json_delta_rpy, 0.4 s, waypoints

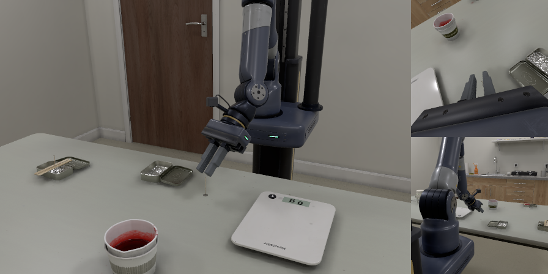R 550 27 71, 70 -25 -67, -33 -94 0, 17. Camera 1274 379 453, -84 -41 -35, -43 90 -1

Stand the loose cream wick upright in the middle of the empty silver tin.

{"arm": {"position": {"x": -0.8, "y": 0.1, "z": -20.2}, "grip": 0.13}}
